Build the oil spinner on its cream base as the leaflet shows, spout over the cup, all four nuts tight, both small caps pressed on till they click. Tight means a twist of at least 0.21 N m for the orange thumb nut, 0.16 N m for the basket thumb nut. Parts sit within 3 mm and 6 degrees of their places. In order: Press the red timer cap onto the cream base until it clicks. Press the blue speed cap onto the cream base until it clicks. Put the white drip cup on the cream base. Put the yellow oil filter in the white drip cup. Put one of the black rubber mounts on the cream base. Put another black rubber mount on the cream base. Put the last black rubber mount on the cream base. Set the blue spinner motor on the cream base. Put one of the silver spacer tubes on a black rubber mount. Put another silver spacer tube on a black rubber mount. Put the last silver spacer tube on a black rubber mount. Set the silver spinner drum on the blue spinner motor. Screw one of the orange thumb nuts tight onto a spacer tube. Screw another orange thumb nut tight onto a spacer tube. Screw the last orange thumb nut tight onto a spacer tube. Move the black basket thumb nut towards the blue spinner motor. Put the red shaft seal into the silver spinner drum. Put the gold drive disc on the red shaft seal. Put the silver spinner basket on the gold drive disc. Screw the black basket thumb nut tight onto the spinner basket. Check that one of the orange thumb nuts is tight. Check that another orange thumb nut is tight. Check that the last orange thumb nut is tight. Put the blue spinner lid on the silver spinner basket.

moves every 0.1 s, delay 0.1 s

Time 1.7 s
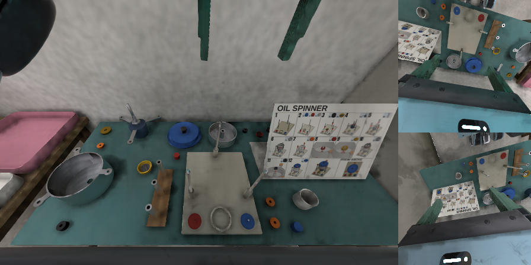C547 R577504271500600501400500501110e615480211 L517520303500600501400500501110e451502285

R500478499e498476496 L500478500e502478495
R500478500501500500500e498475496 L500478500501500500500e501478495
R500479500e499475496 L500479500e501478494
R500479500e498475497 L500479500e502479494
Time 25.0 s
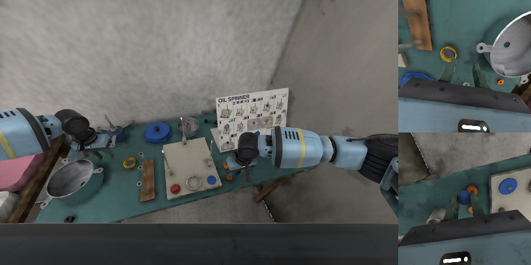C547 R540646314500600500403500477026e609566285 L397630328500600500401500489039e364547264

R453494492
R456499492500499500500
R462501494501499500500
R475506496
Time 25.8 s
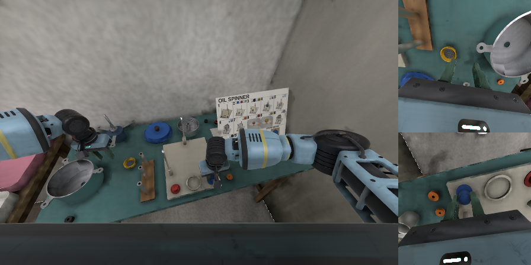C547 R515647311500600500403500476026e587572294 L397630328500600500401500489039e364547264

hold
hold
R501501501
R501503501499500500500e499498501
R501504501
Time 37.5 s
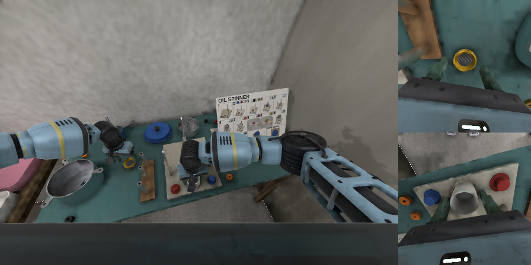C547 R494649308500600500403500477068e568576297 L411651336500600500400500503075e376557278

L500514500
L499508500
L499504500
hold
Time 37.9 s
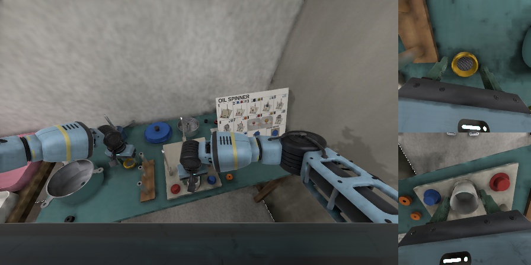C547 R494649308500600500403500477068e568576297 L410656336500600500400500503075e378560279

hold
L500500500500500500460
L500500500500500500460
L500500500500500500460
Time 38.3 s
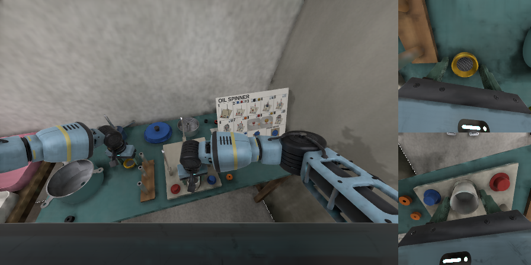C547 R494649308500600500403500477068e568576297 L410657336500600500400500503066e378560279

L500500500500500500460
L500500500500500500490
L500500500500500500490
L500500500500500500490
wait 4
R500493500 L500492500
R501485500 L502483502
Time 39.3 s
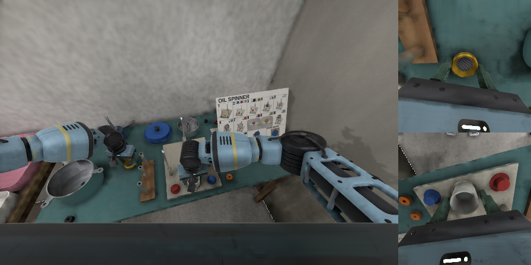C547 R494649308500600499403500477068e568576297 L410656336500600500400500503057e378560279

R501476500 L510470508
R501469499 L520462514e506482510
R504459500 L531463519e515483517
R511453500 L538472521e523490522
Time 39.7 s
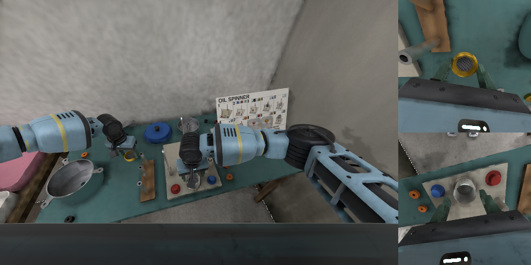C547 R494637308500600500403500477068e570571299 L417642340500600500400500503057e378555280

R518451500 L543478521e527493523
R525455499 L546483517e529496523
R532458500 L548486513e530496521
R539461499 L550489508e531497519
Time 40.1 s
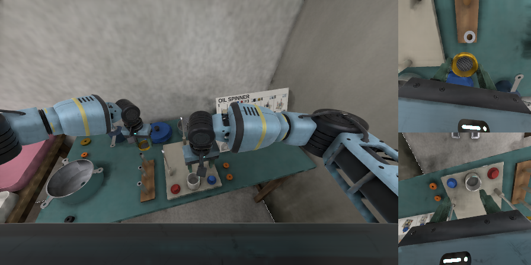C547 R503616308500600500403500477068e578560300 L436633348500600500400500503057e390551290

R545466498 L550491501e529498516
R548472498 L550492496e527498514
R549477498 L549494490e526498512
R551480499 L548496484e524498510
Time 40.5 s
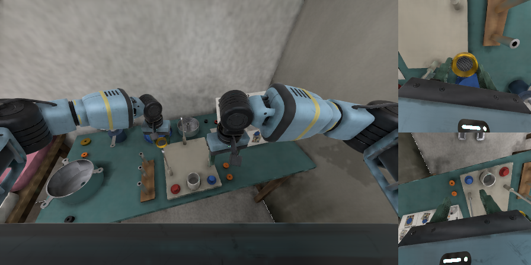C547 R523602307500600500403500477068e597552295 L458629348500600500400500503057e403550297

R552483500 L546496477e520497507
R553487499 L542499470e517498506
R553488499 L538499465e514498504
R553490499 L535502460e513500504
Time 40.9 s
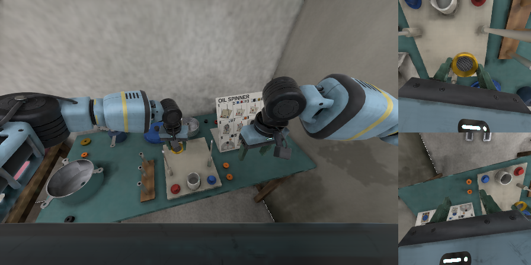C547 R546595306500600500403500477068e616547283 L477628337500600500400500503057e412549301

R552491500 L531504457e512501503
R551494500 L526506455e512503503
R546496500 L521507458e511503502
R539498499 L516510463e510506502
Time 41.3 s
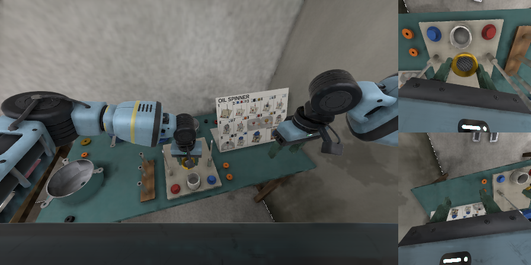C547 R569591306500600500403500477068e632546266 L490630318500600500400500503057e418549302

R527498500 L509512476e507507501
R516499500 L504513488
R507499500 L501509496
L500505499
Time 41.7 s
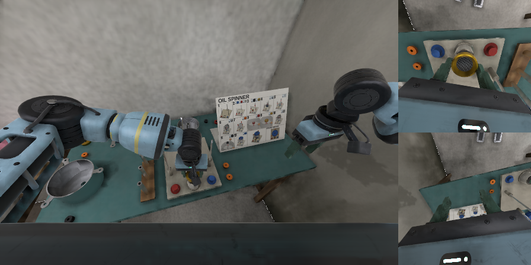C547 R580591306500600500403500477068e637545256 L493635308500600500400500503057e422552303

hold
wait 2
L501501501
L501503501
L501505500
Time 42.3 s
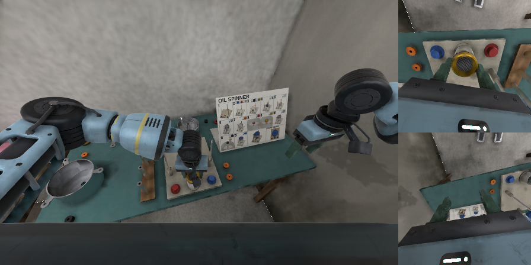C547 R580591306500600500403500477068e637545256 L494636308500600500400500503057e422553303

L501506500
L500506500
L500506500
L500505500
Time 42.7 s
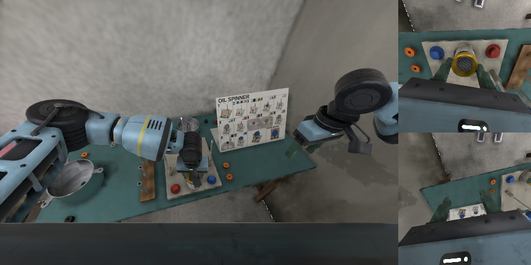C547 R580591306500600500403500477068e637545256 L494639309500600500400500503057e422555303

L501505500
L501505500
L500505500
L499506501
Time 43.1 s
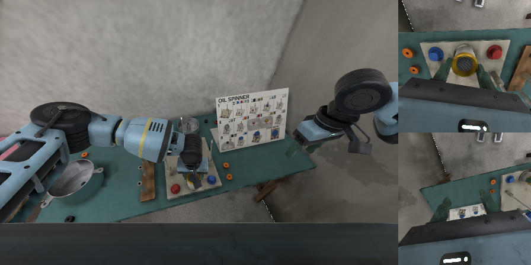C547 R580591306500600500403500477068e637545256 L494641309500600500400500503057e423556303

L500506501
L500500500
L500500500500500500500
hold
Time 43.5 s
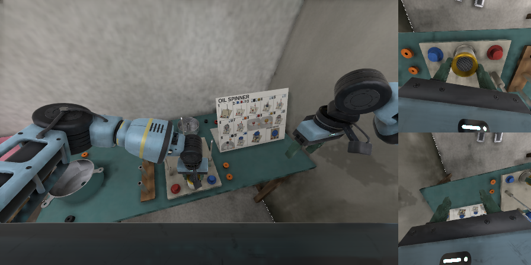C547 R580591306500600500403500477068e637545256 L494642309500600500400500503057e423557303

hold
hold
hold
L500500500500500500514
L500500500499500500511
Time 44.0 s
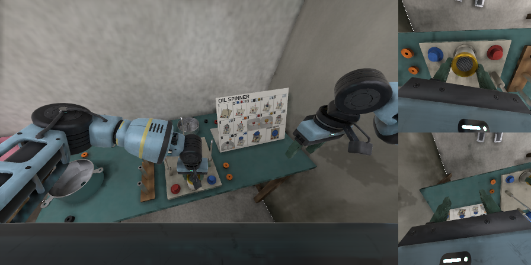C547 R580591306500600500403500477068e637545256 L494642309500600500400500503057e423557303

hold
hold
hold
hold
R497490503 L499493500
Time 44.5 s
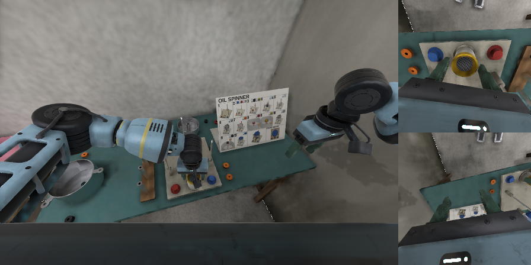C547 R580591306500600500403500477068e637545256 L494642309500600499400500503068e423557303

R493480509500501500500 L499484500500499500500
R485475520500502500500 L500470500498493500500
R477476529500502500500 L500459501495486500500
R472479535500502500500 L499451503493482499500e491475500
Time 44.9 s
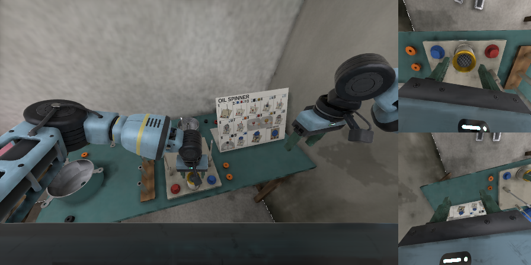C547 R576584310500600500402500479068e634543262 L494634309500600498400500498068e421554303

R470485538500502500500 L497448506492481499475e489474498
R469489538500502500500 L496448510493481498500e488477497
R469492538501502500500 L496451515493480497500e489480497
R470495538501502500500 L494456522493480497500
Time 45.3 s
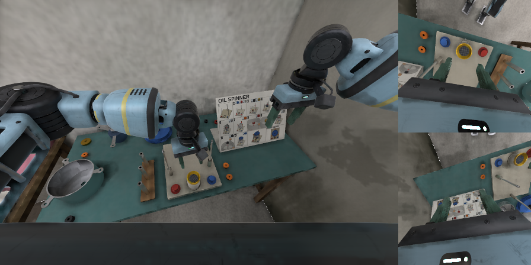C547 R564576326500600499402500482068e621540279 L493612311504599488404501471051e416543302

R470494538501502500500 L492459528493481497500
R470496539501502500500e459491525 L490471529494483497500
R469497540501502500500e456491523 L490482528496486497500
R469497540501502500500e453492521 L493491522497491498500
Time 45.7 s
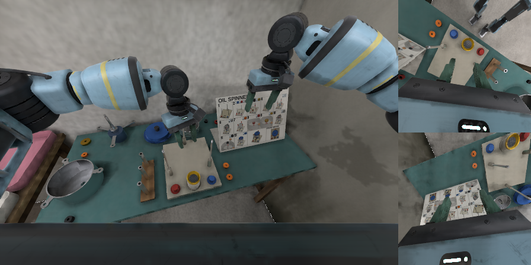C547 R550574343500600499401500485068e604537291 L490595322514597480417500444043e412537301

R470498538501502500500 L496496514498494499500
R474498534501502500500 L498498507
R478498528
R485499520501501500500
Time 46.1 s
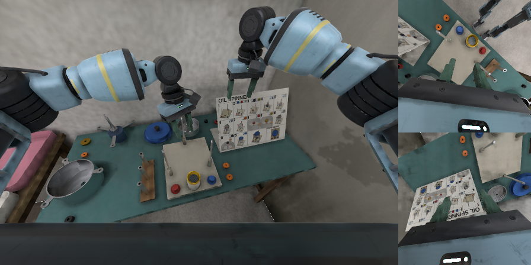C547 R538572359500600499401500488068e583534299 L488592329518596479423500436043e412537300

R491500513
R497500507
R500500503501500500500
hold
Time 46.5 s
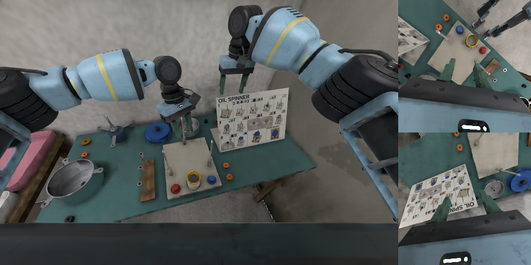C547 R533572366500600499401500489068e572533301 L487592329518596479423500436043e412537301

hold
hold
B503499498
B511495493
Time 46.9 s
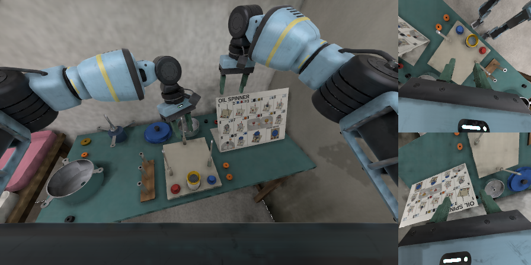C547 R533572366500600500401500489068e572533301 L487592329518596479423500436043e412537301

B523490485
B535484478
L503502504499500500500 B545480471
B551476467
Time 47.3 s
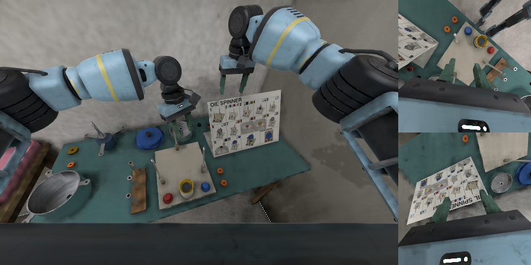C547 R533572366500600500401500489068e570533300 L488592329518596479423501436043e410537298

B555475465
R500500499 B555475465
L500500500 B553475465
B549477468
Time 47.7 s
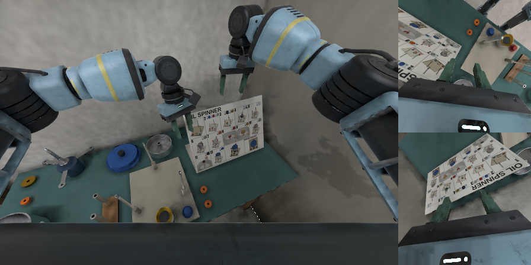C547 R533572366500600500401500489068e570533299 L488592329518596479423500436043e410537296

B541481473
B531486479
B520491486
B509496494
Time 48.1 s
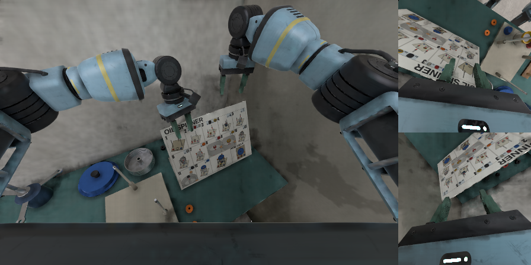C548 R533573366499600500401499489068e571533300 L487592329518596478423500436043e410537298

hold
hold
hold
hold
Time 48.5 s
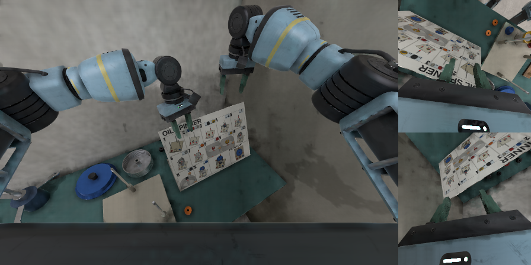C547 R533572366500600500401500489068e572533302 L488592329518596479423500436043e412538301

hold
L499488502503506502500
L497474505506512505500
L494464516509518507500
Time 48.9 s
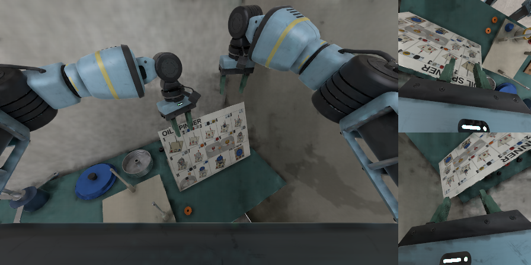C547 R533572366500600500401500489068e572533301 L487588330515597481419501441043e413536300

L489464528511522507500
L484474540513524506500
L481490548514525505500e509490500
L481507550515525504500
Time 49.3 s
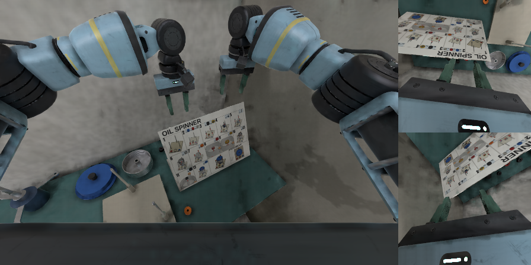C547 R533572366500600500401500489068e572533301 L482576344502600496404500471043e418528301

L483520548515524503500
L487532542515524501500
L490540537516524499500
L493545531516525498500e483525499
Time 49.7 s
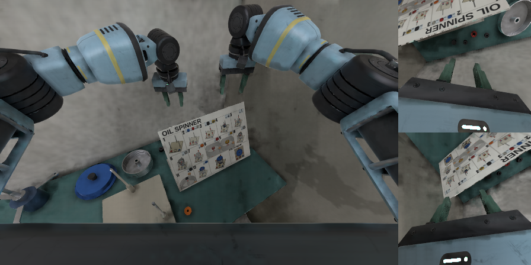C547 R533572366500600500401500489068e572533301 L476585363501598518400500508043e419531301

L495547526515525497500e482527497
L498550519515525495500e479532495
L499554513514524493500e478537493
L501554509513524492500e480539491
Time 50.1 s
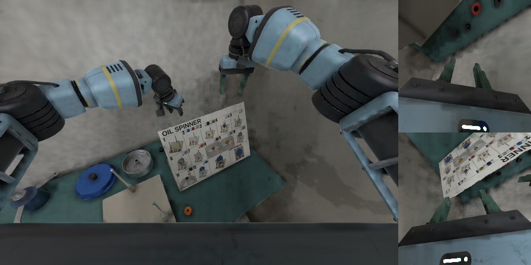C547 R533572366500600500401500489068e572533301 L474606374517592536410499544043e411544301

L502553506513524491500e484540490
L502553502510521491500e490540490
L502552499507515493500
R500500500 L502550498504508496500
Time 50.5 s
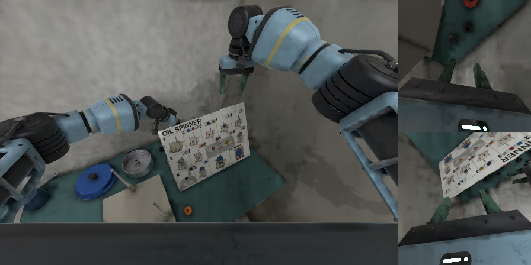C547 R533572366500600500401500489068e572533301 L475629377540582540429500571043e405560297

L502544499502503498500
L501533500
L500522500
L501511500
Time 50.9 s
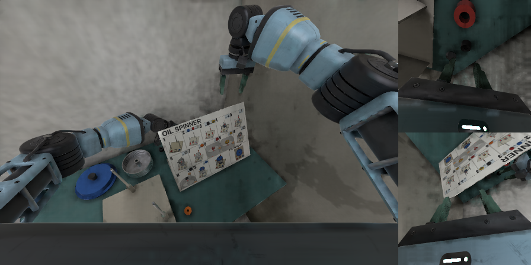C547 R533572366500600500401500489068e572533301 L475646376544580540433500574043e409573295

L500505500
hold
hold
hold
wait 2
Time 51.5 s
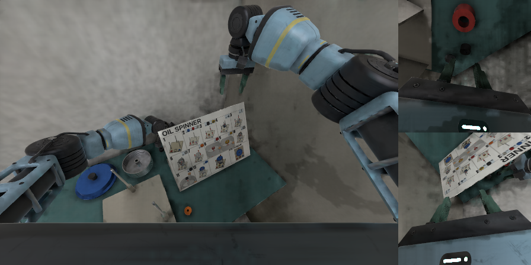C547 R533572366500600500401500489068e572533301 L475648376544580540433500574043e410575295

L500500499
hold
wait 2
L501507499
L502514498500500499500
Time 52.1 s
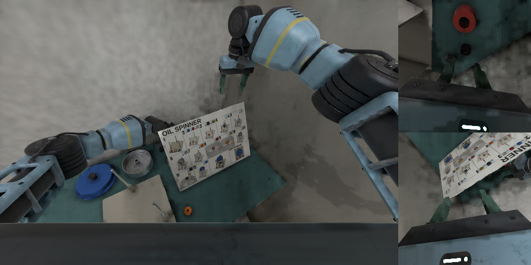C547 R533572366500600500401500489068e572533301 L475648376544580540433500574043e410575295

L502519498
L501518499e508508499
L500515499
L500509500
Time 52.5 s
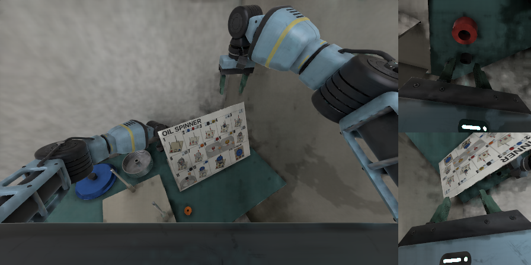C547 R533572366500600500401500489068e572533301 L476655375545580540433500574043e413579294

L500504500
hold
hold
L500501499500500500460
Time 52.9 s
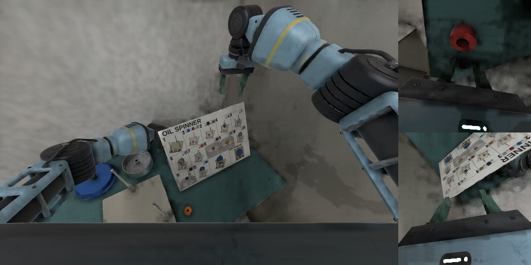C547 R533572366500600500401500489068e572533301 L476657375545580540433500574043e414580294

L500501500500500500460
L500500500500499500460
L500499500500500500473
L500500500500500500500
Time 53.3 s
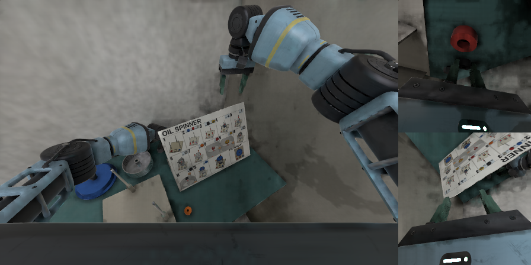C547 R533572366500600500401500489068e572533301 L476657375545580541433500574025e414580294

hold
L500500500
hold
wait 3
L500487500
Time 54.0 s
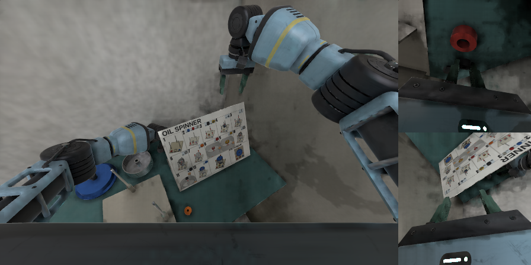C547 R533572366500600500401500489068e572533301 L476657375545580541433500574025e414580294

L500473500
L499459500
L499452499e481470504
L501447499e483467504
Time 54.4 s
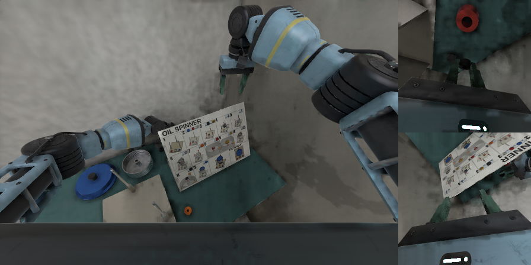C547 R533572366500600500401500489068e572533301 L476644375544580541432500574025e409574295

L502447499e487470503
L502448500500503500500e489474502
L500448499500507500500
L501453495499516500500
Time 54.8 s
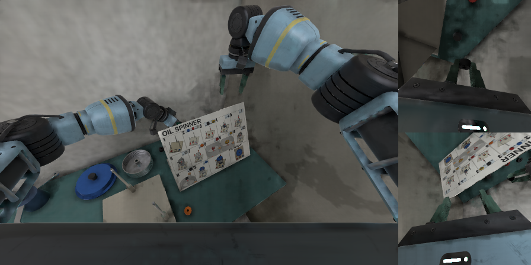C547 R533572366500600500401500489068e572533301 L476620375546580540435500576025e402561296

L502456490500526500500
L503460483500531500500
L503462478500531500500
L502465473499531500500
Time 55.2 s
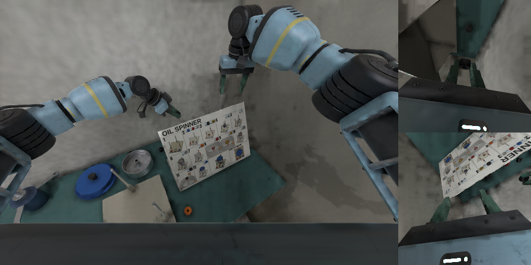C547 R533572366500600500401500489068e572533301 L477601369557580520468500595025e400555296

L500469468499532500500e501488501
L499473464500532500500e499488500
L499477460500531500500e499492500
L498481458499531500500e500494500
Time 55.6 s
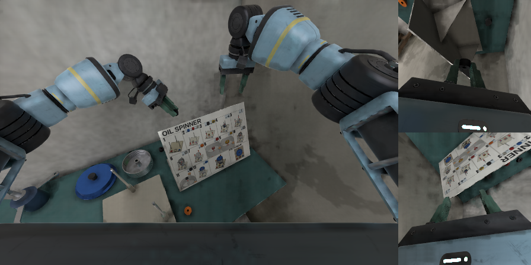C547 R533572366500600500401500489068e572533301 L477588354560580491515499599025e400551296

L498483457499531500500e501494501
L498486456499531501500e501495501
L497489454500532501500e501497501
L496491454500532500500e501498500
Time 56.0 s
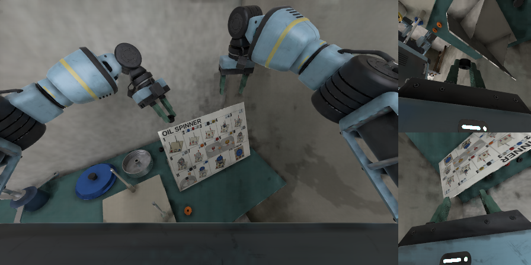C547 R533572366500600500401500489068e572533301 L476581335549580465559500581025e399548296

L495494455499531500500e502498501
L495497455499531501500e503500502
L495499456500531501500e503501502
L495499457500531500500e503494502
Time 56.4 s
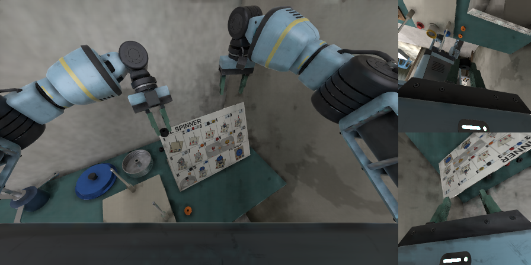C547 R533572366500600500401500489068e572533301 L473578315527580447589500545025e400547296

L495502457499531500500e504488502
L496505457499531501500e506485503
L496507458500531501500e508483503
L495511459500531500500e510485503
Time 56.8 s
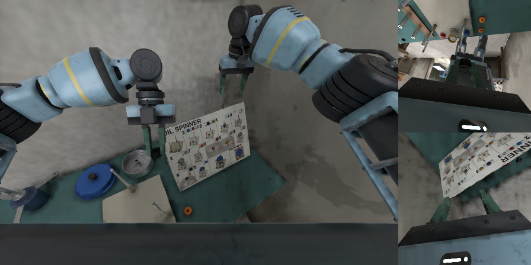C547 R533572366500600500401500489068e572533301 L471579296499580440600500499025e401543297

L495513462500531500500e512484504
L495518465500531500500e516490506
L495522468500530500500e519492507
L496525476500528500500e521493507
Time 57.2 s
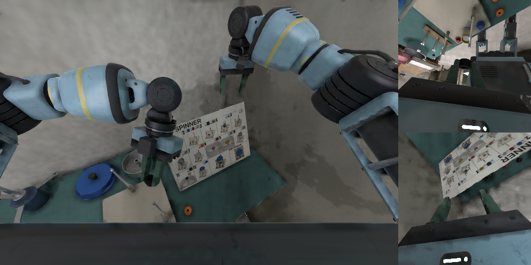C547 R533572366500600500401500489068e572533301 L468586280472580447588500453025e406537299

L496527484500524500500e522495506
L498524492500517500500e517500505
L499518498500510500500e510505504
L499511500
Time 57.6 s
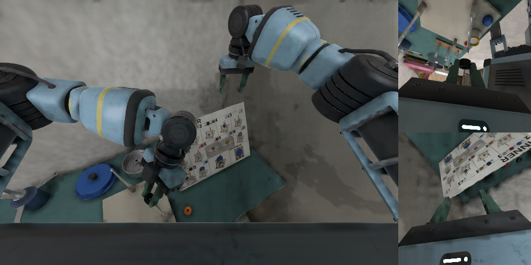C547 R533572366500600500401500489068e572533301 L466597274456580459569500427025e415535301

L500504501
hold
hold
hold
hold
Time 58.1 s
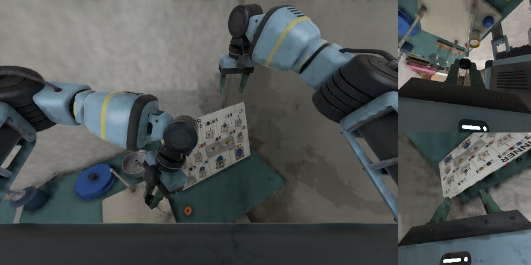C547 R533572366500600500401500489068e572533301 L466598274455580459567500426025e416537302

L501501499
L501503499
L501505500
L501506500
L500506500
